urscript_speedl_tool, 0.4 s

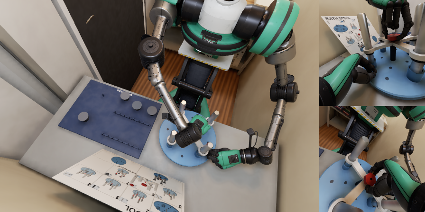R 162 672 228, 3 100 0, 65 -2 76, 37, tips 14 20 124, 24 72 125, 6 72 125, -10 41 63, -21 39 57. L 254 766 148, -44 83 35, 87 29 40, 0, tips 16 -45 123, 23 -51 125, 6 -48 123, -10 -43 56, -22 -42 51. Base. Camera 804, 2 89 45, 100 -2 0

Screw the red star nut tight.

speedl(in_tool([-0.002, 0.001, 0.001, 0.02, 0.01, 1.37]), a=5) # right
rq_move(196) # right
set_thumb([0.002, 0.003, 0.001]) # right
set_index([-0.001, -0.004, 0.002]) # right
set_middle([0.000, -0.004, 0.001]) # right
set_ring([0.000, 0.000, -0.009]) # right
set_little([-0.001, 0.002, -0.009]) # right
speedl(in_tool([0.000, 0.000, 0.000, 0.00, 0.00, 0.00]), a=5) # left
rq_move(255) # left
set_thumb([0.000, 0.000, 0.000]) # left
set_index([0.000, 0.000, 0.000]) # left
set_middle([0.000, 0.000, 0.000]) # left
set_ring([0.000, 0.000, 0.000]) # left
set_little([0.000, 0.000, 0.000]) # left
set_base([0.000, 0.000, 0.000])
